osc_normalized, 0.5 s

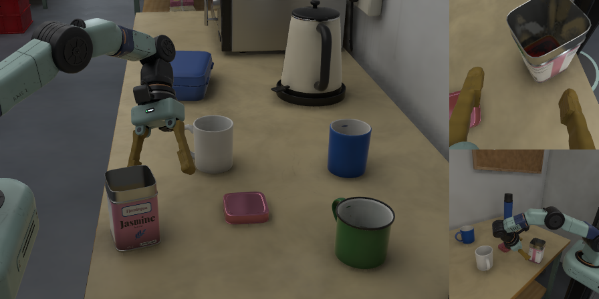R 187 -282 84, -68 1 -73, 39 86 -35, 100. Camera -677 -317 570, 88 -8 -46, -9 -100 0

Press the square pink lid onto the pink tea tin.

[-0.013, -0.189, -0.014, -0.257, -0.324, -0.377, -0.99]
